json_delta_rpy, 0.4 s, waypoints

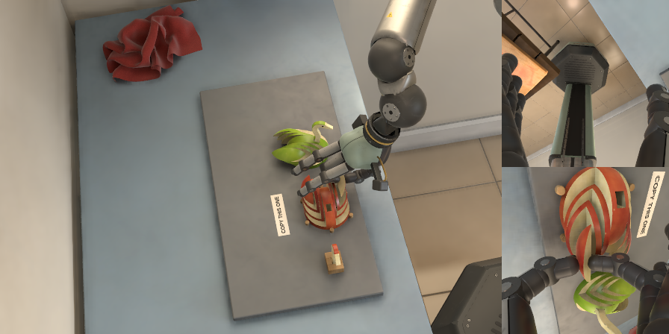R 220 -489 49, 30 -33 -90, 68 -59 44, 7, tips 0 -15 128, 23 83 142, 0 10 131, -23 82 143. L 485 -19 333, 0 0 -100, 0 -100 0, 126, tips 0 76 145, 23 -74 147, 0 -74 147, -23 -74 147. Base. Camera 883 -119 1270, -41 -36 -84, -57 82 -8

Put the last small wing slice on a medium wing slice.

{"right": {"position": {"x": 0.0, "y": 0.3, "z": -1.1}, "thumb": {"thumb_x": 0.0, "thumb_y": -1.0, "thumb_z": 0.0}, "index": {"index_x": 0.0, "index_y": 0.0, "index_z": -0.9}, "middle": {"middle_x": 0.0, "middle_y": 1.0, "middle_z": 0.0}, "ring": {"ring_x": 0.0, "ring_y": -0.3, "ring_z": 0.2}}, "left": {"position": {"x": -0.1, "y": 0.0, "z": -0.3}}, "base": {"forward": 0.1, "left": 0.1, "turn_left": 0.0}}
